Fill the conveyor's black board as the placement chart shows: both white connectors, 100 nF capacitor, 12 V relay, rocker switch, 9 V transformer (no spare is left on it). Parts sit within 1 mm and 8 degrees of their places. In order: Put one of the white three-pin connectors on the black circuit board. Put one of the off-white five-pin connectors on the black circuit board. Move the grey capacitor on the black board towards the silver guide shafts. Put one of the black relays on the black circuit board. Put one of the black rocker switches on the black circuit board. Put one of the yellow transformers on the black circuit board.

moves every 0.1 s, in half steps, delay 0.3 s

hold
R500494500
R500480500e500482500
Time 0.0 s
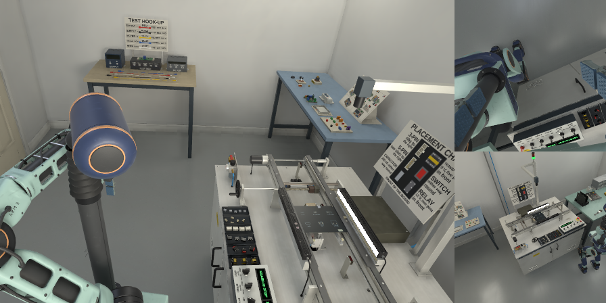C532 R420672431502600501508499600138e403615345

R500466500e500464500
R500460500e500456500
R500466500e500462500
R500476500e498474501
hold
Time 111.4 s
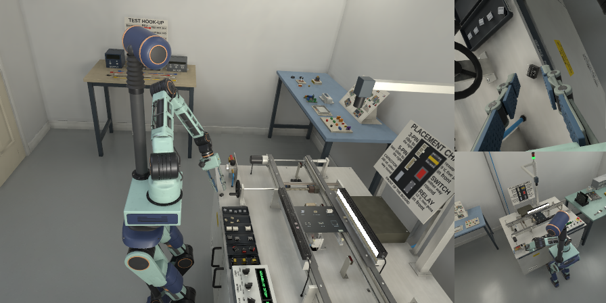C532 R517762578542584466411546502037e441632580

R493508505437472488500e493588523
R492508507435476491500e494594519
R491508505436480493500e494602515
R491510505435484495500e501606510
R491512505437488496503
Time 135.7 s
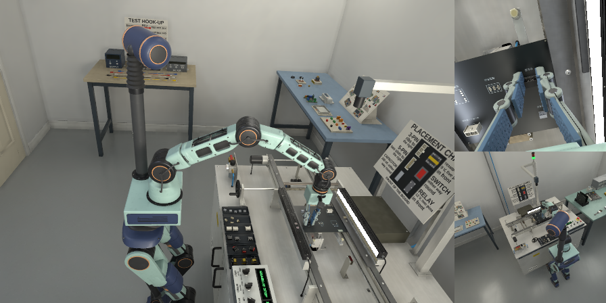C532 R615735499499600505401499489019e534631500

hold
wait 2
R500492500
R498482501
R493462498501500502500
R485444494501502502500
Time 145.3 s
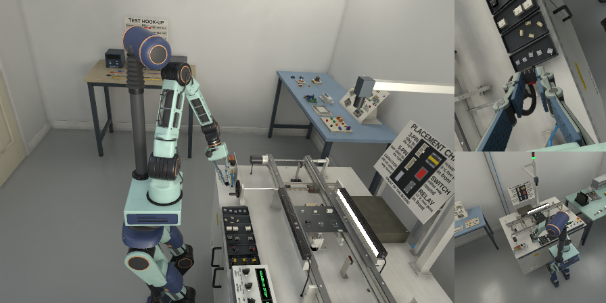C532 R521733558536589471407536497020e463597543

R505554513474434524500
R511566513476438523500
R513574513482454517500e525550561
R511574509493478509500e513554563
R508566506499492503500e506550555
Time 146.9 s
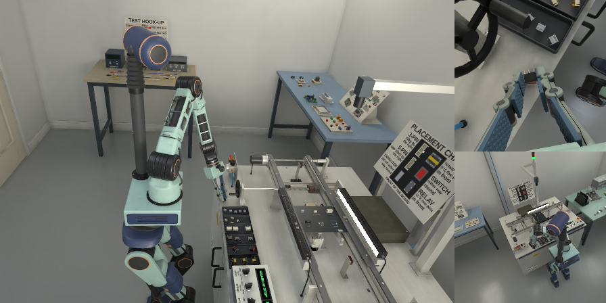C532 R522765564534589470436498423020e472620571

R500500500
hold
hold
hold
hold
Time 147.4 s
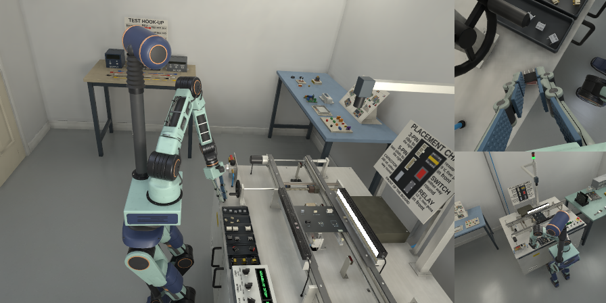C532 R522766565534589470436499423020e472620571

hold
R500500500500500500519
hold
hold
hold
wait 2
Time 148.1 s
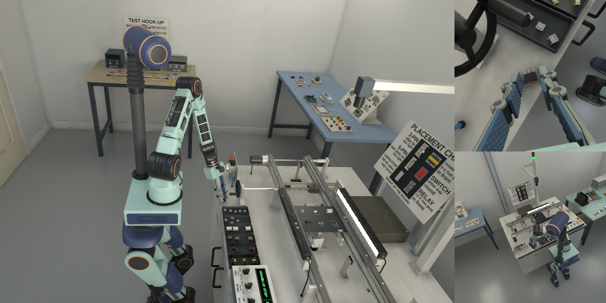C532 R522766564534589470436498423038e472620571

R500494500499500498500
R500492500497500497500
R499496503490498489500
R499502503482498479500
R495504504474500469500
R494504502470500462500
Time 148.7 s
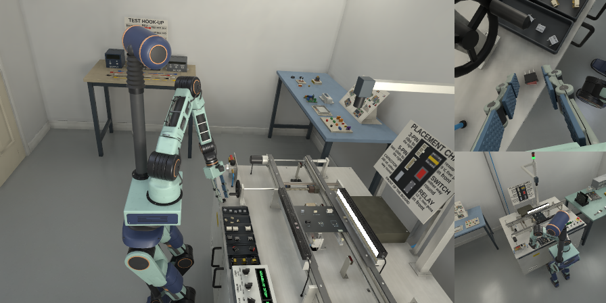C532 R522765564536588468436498423039e472620571

R494506502467500459500
R496508501464500457500
R496510501464498457500
R498508501467498459500
R498506501470498462500
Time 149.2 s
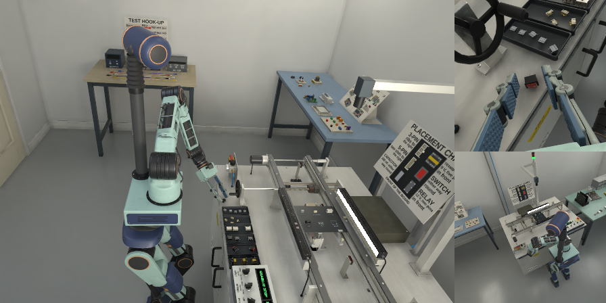C532 R521766565563556446436498423039e450645587

R500506500474498467500
R499504498479500476500
R499504498485500482500
R500508500492498488500
R500510500
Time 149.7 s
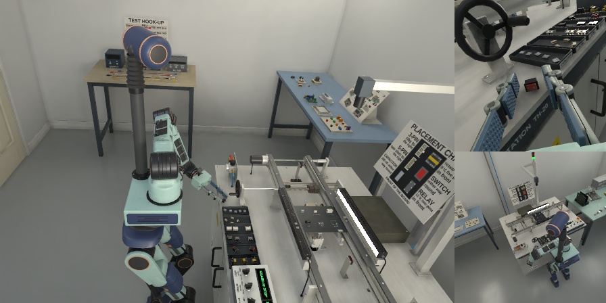C532 R520767565575520437436499423039e441670592

hold
hold
R499502498
hold
R500500500
hold
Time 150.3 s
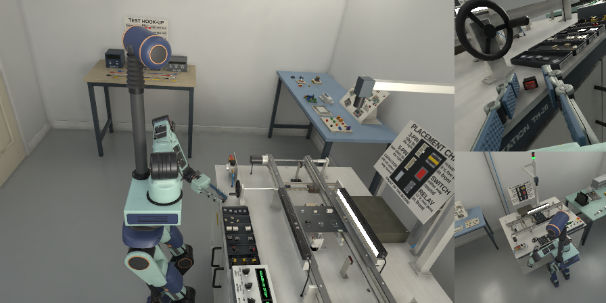C532 R520768565577511437436499423039e440680592

R500502500498500501491
R500506500
R500510500
R500500500
hold
hold
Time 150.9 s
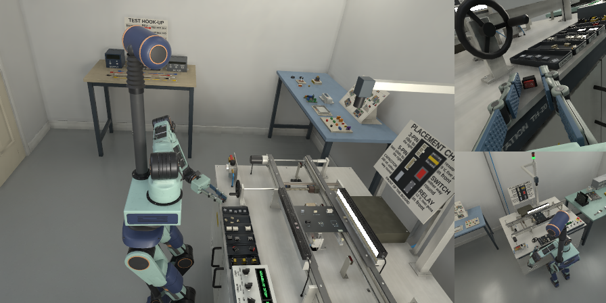C532 R520769565577510436436498423030e440681592

hold
hold
hold
R500500500500500500483
hold
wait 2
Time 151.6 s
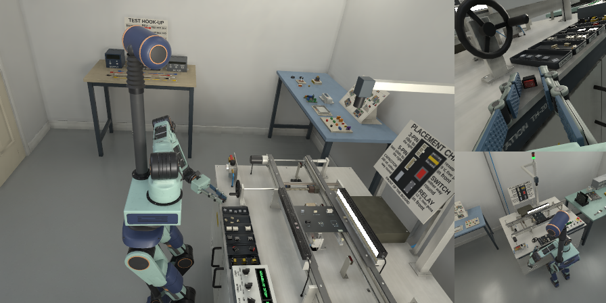C532 R520769565577510437436498423030e440681592

hold
hold
hold
R500500500500500500490
hold
hold
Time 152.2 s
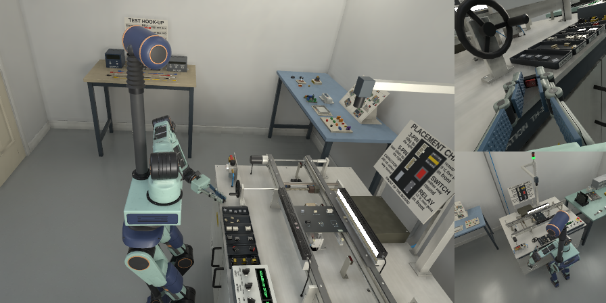C532 R520769565577510437436498423020e440681592

hold
hold
R500490500
R503478501
R503456503
R502436506
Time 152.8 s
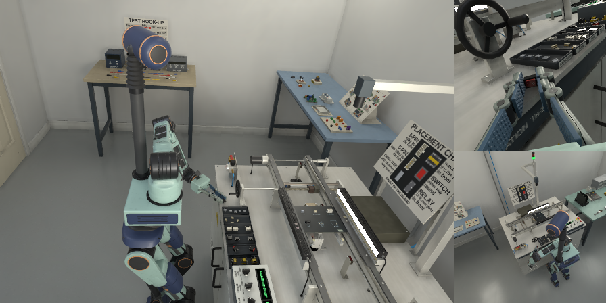C532 R520769565577510437436498423019e440681592

R505416509503502503500
R511402513507502508500
R519398512513502514500
R525400510518502521500
R533406510523502524500e531354443
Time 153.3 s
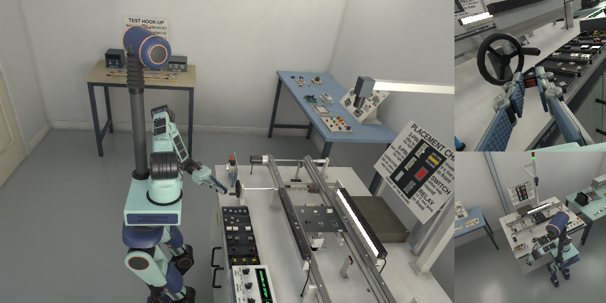C532 R522749567576515437436498423019e440659590

R542412506526504521500
R549422502529506517500
R559432494531506515500
R571442486532508512500
R577454478530510513500
